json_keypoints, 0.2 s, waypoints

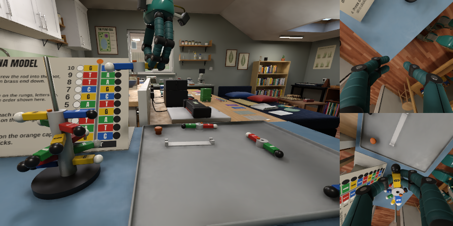R 547 -152 240, -2 13 -99, -99 -16 0, 11, tips 0 -14 145, 12 14 146, -12 14 146. L 464 333 291, 0 1 -100, -91 -42 0, 30, tips 0 24 145, 12 -23 147, -12 -23 147. Base. Head -24 15. Camera 191 -38 217, 88 -39 -26, -40 -91 0
{"right": {"points": [549.0, -168.4, 358.6, 561.9, -149.7, 239.7, 531.4, -154.7, 239.7], "thumb": [0.0, -13.8, 144.7], "index": [11.5, 13.8, 146.1], "middle": [-11.5, 14.4, 146.2]}, "left": {"points": [464.5, 331.9, 411.3, 441.5, 322.2, 291.4, 486.4, 343.0, 291.3], "thumb": [0.0, 23.9, 145.3], "index": [11.5, -22.7, 146.7], "middle": [-11.5, -22.7, 146.8]}, "base": [0.0, 0.0, 0.000], "head": [-0.416, 0.262]}

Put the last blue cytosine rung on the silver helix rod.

{"right": {"points": [539.9, -109.3, 385.6, 544.6, -90.6, 266.7, 525.6, -96.8, 266.7], "thumb": [0.0, 9.1, 133.5], "index": [11.5, -5.0, 137.6], "middle": [-11.5, -4.4, 138.3]}, "left": {"points": [464.4, 332.1, 411.2, 441.3, 322.3, 291.3, 486.6, 343.2, 291.2], "thumb": [0.0, 24.0, 145.3], "index": [11.5, -23.3, 146.7], "middle": [-11.5, -22.8, 146.8]}, "base": [-0.1, -0.1, 0.000]}
